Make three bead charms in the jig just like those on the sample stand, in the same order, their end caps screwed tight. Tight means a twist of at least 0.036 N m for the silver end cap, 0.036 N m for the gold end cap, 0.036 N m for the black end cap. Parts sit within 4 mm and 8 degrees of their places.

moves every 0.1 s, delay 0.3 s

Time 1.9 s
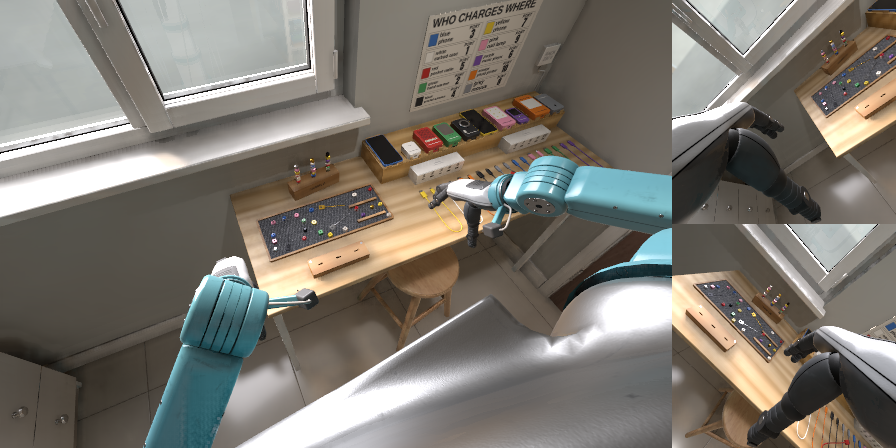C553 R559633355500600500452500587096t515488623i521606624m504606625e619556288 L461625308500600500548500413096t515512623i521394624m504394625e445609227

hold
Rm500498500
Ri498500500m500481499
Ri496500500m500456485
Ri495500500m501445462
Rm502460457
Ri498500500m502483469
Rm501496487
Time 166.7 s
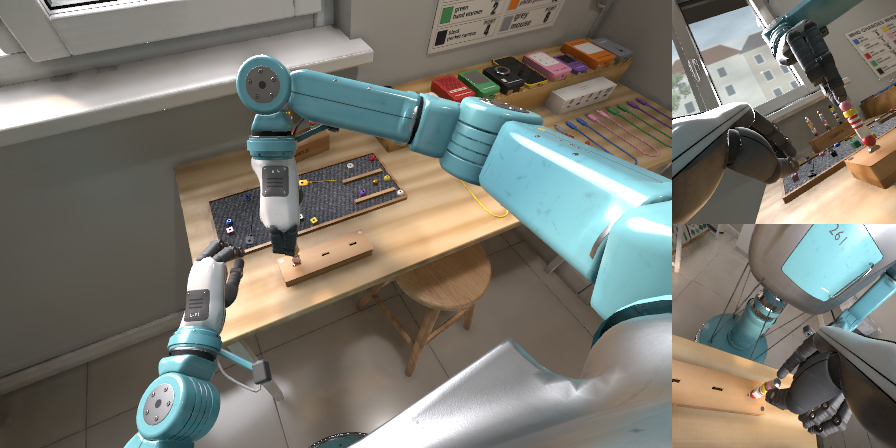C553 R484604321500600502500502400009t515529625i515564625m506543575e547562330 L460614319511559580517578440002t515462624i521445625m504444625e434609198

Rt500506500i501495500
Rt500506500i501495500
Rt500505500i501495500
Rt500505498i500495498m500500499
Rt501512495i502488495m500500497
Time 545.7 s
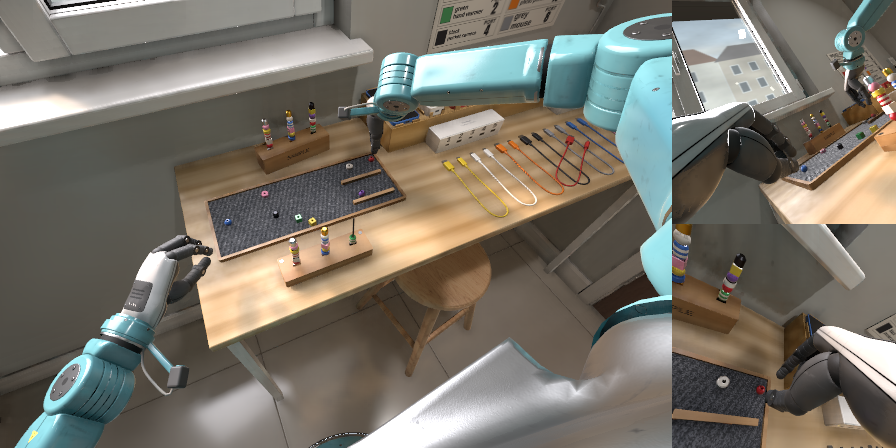C553 R522614393500600500501500600011t515528624i516563625m506544574e580541330 L446615320532559575500579438002t515462624i521445625m504444625e413601200

R500502501m500500501
R500503501
R500503500
R500504500
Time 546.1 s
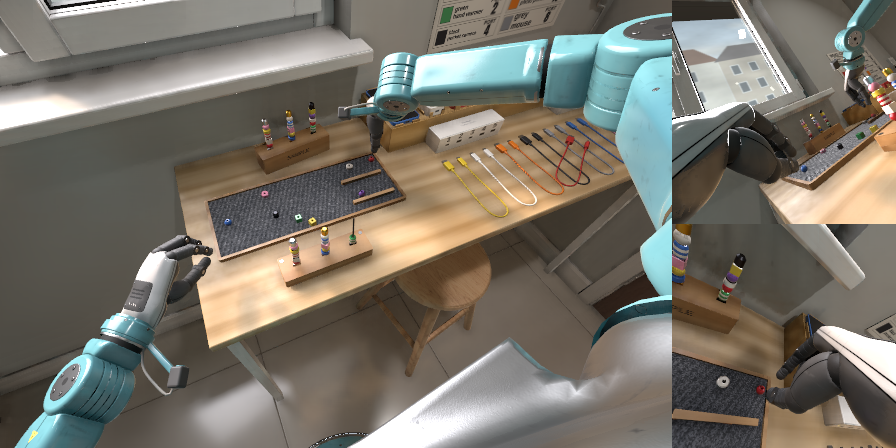C553 R522614393500600500501500600007t515531624i515563625m507544574e580541330 L446615320532559575500579438002t515462624i521445625m504444625e413601200

R500505500
R500506500
R500507500
R500507500
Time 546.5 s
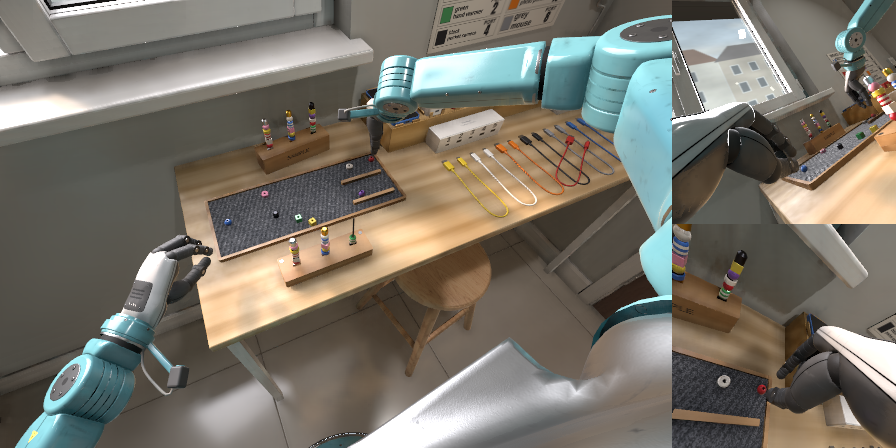C553 R522615393500600500501500600008t515530625i515563625m506544574e580542330 L446615320532559575500579438002t515462624i521445625m504444625e413601200

R500508500
R500508500
R500508500
R500506500
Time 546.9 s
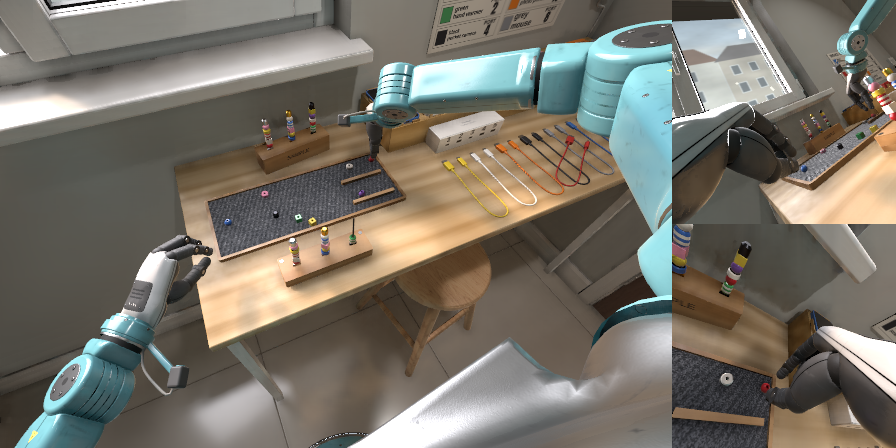C553 R522617393500600500501500600008t515530625i515563625m506544574e579543330 L446615320532559575500579438002t515462624i521445625m504444625e413601200

R500505500
R500503500
R500502500
hold
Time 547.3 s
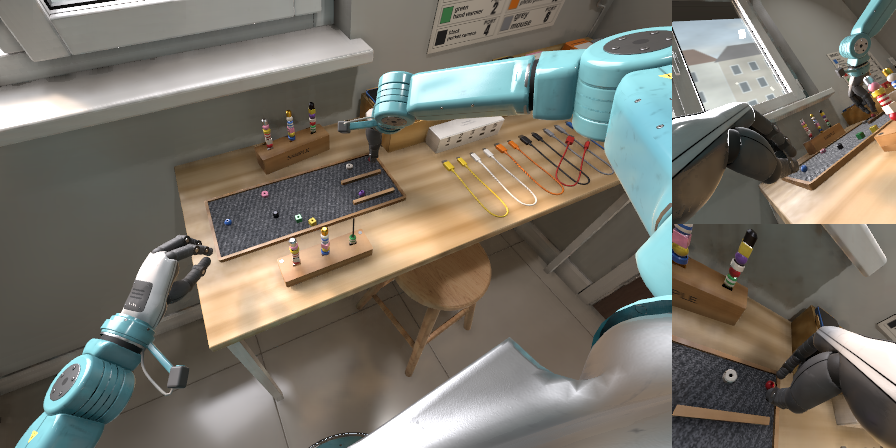C553 R522621393500600500501500600008t515530625i515563625m506544574e579545330 L446615320531559575500579438002t515462624i521445625m504444625e413601200

hold
R500501501
R500502501
R500503501
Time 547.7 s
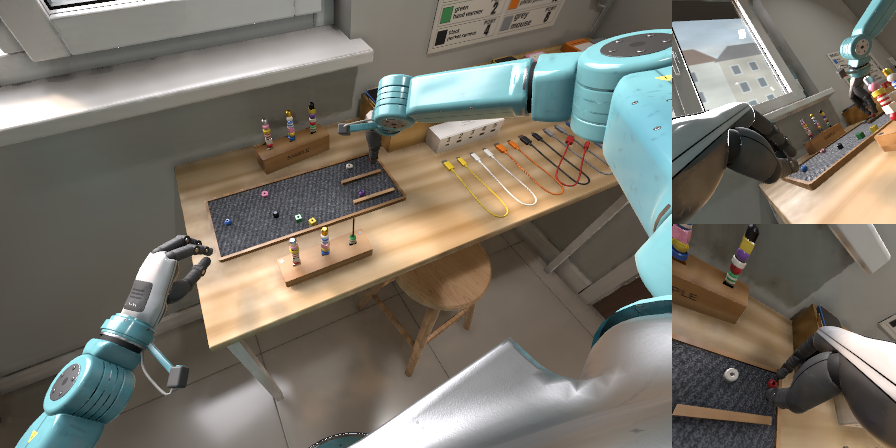C553 R522622393500600500501500600008t515530625i515563625m506544574e578545330 L446615320531559575500579438002t515462624i521445625m504444625e413601200

R500504500
R500503500
R500502500
hold
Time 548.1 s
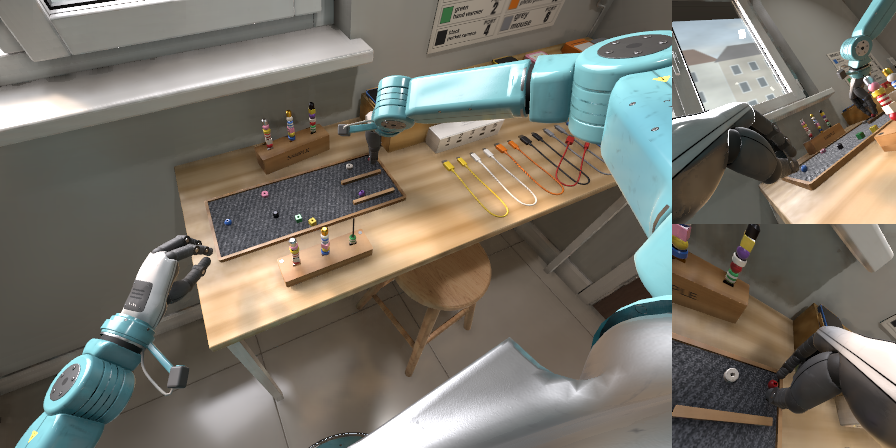C553 R522623393500600500501500600008t515530625i515563625m506544574e578546331 L446615320532559575500579438002t515462624i521445625m504444625e413601200

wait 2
R500501500
R500503501
R500504501
R500503501
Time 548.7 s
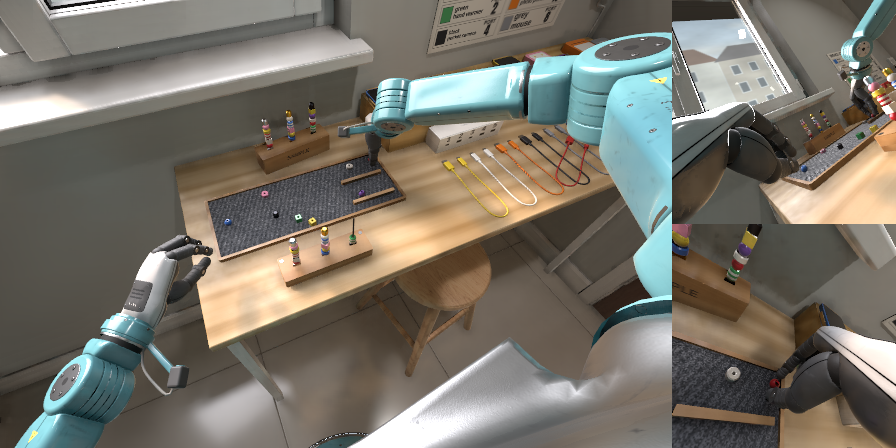C553 R522623393500600500501500600008t515530625i515563625m506544574e578546331 L446615320532559575500579438002t515462624i521445625m504444625e413601200

hold
hold
Rt500504500i500499501
Rt500506500i500496501
